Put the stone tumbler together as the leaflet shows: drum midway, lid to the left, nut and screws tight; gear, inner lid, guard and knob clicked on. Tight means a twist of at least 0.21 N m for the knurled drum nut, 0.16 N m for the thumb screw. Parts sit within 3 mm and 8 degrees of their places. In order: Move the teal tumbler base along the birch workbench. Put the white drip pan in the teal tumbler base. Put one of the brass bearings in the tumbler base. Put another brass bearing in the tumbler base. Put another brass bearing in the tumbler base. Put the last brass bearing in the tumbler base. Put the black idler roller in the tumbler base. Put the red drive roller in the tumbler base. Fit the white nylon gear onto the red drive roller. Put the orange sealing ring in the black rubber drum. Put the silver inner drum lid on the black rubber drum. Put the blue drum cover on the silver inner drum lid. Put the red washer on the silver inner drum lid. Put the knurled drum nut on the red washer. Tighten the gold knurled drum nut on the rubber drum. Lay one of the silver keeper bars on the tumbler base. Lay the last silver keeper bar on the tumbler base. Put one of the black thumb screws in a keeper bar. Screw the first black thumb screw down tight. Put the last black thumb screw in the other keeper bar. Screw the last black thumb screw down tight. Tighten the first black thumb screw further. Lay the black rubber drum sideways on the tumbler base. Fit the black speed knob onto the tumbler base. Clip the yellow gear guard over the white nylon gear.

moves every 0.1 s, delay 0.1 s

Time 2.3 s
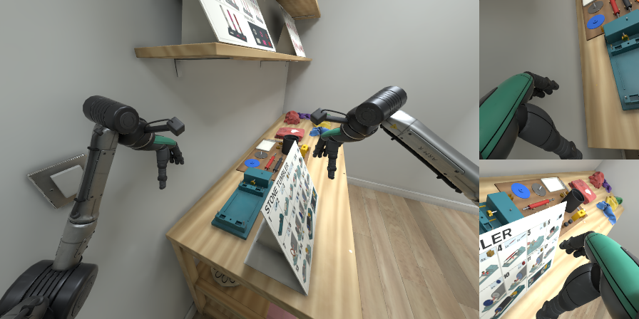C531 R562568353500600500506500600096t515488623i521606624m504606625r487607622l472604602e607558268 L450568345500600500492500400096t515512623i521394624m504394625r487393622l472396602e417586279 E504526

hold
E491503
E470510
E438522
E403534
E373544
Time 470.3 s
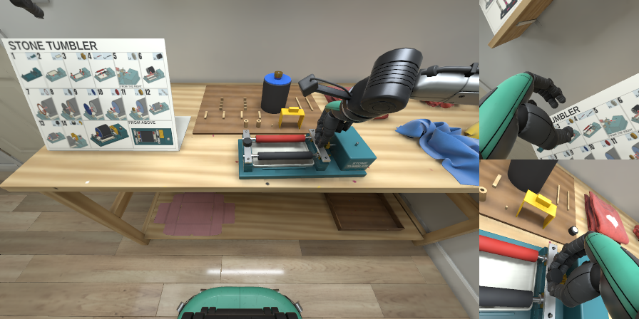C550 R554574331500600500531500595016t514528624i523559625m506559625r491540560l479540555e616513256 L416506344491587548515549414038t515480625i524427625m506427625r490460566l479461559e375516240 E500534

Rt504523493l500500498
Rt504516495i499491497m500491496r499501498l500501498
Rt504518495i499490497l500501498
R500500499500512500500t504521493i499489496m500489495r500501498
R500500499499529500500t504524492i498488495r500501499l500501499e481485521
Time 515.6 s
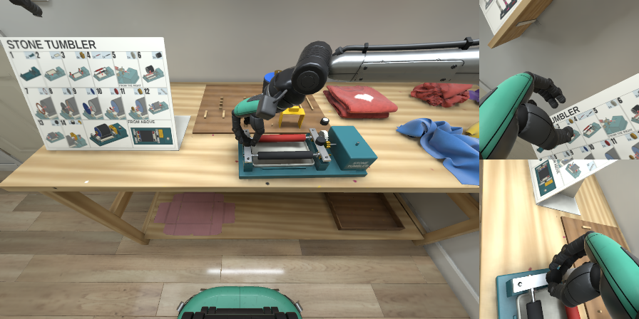C550 R503574329500600500425500566016t513527624i524557626m505558625r490541557l479541552e597510276 L416506343491587548514549414038t515480625i524427625m506427625r490460566l479461559e375516240 E500534

R499500498500547500500
R499499497501538500500e478485508
R498499497501521499500t508524492i497486494r500501499
hold
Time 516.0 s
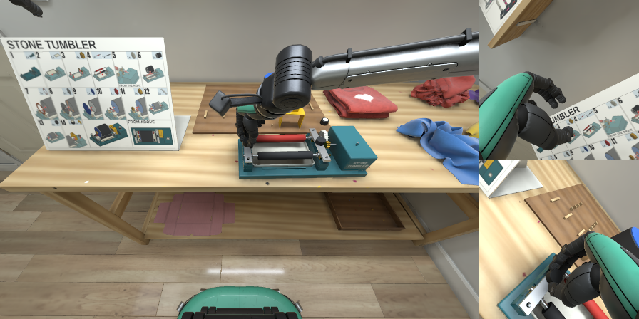C550 R504574329500600501470499596016t513528624i524558626m505559626r490542557l478542551e590505278 L416506344491587548515549414038t515480625i524427625m506427625r490460566l479461559e375516240 E500534

hold
hold
R498499497499518500500
R498499497499537500500e469489511
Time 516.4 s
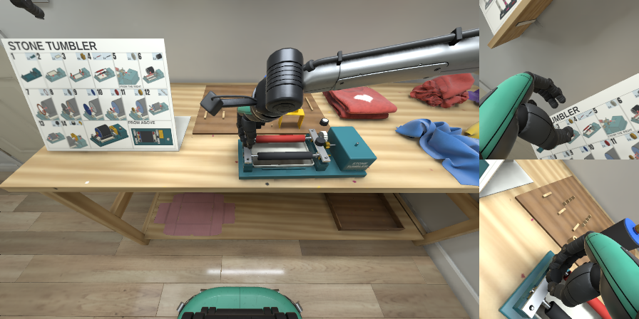C550 R503574329501600501473500596016t513528624i524558626m505559626r490543556l478542551e590505279 L416506344491587548514549414038t515480625i524427625m506427625r490460566l479461559e375516240 E500534

R497500497500548500500
R497499497500546500500
R497499497500530500500
hold
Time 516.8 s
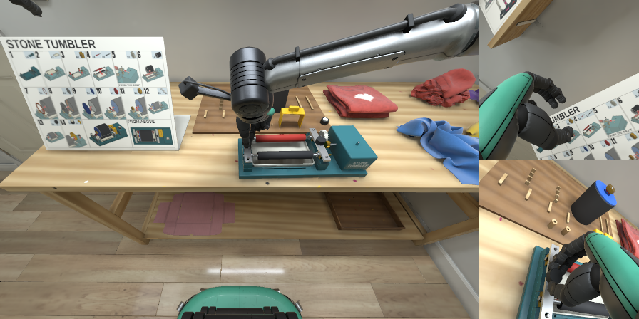C550 R504573329500600500535500594016t514528624i524558626m505559626r490543556l478542551e575501284 L416506343491587548515549414038t515480625i524427625m506427625r490460566l479461559e375516240 E500534

R496499498500502500500
hold
R496499498500500500500
hold
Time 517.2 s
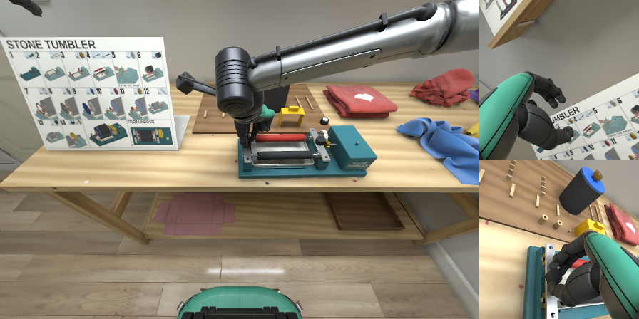C550 R504573329501600500539499592016t514528624i524558626m505559626r490543556l478542551e574501284 L416506343491587548514549414038t515480625i524427625m506427625r490460566l479461559e375516240 E500534

R496499498500498500500t504512497i498492497m500493497e499497499
R496499498500494500500t501500500i500500501m500499500e502497498
R496499498499483500500t500499500i500501500m500501500e513498495
R497500498499467500500t500498500i500501500m500501500e530504491
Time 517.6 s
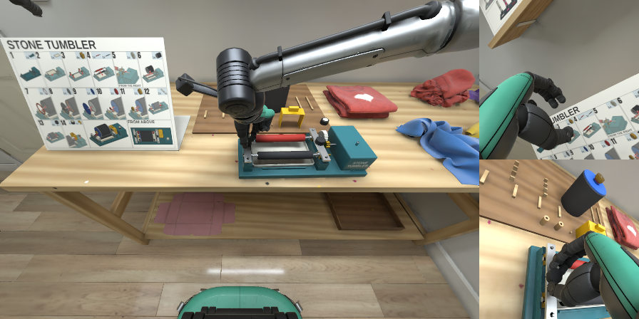C550 R503573329501600500530499595019t514527624i525561627m505561627r490543556l478542551e576501283 L416506343491587548514549414038t515480625i524427625m506427625r490460566l479461559e375516240 E500534

R498500498499455500500t500498500i500501499m500501499
R499500498500450501500t500497500i500502499m500500499e543513485
R499499499500450501500t501493500i499511499m500508499r500500503l500499503
R500499499500451501500t501496500i499510499m501509498r500499504
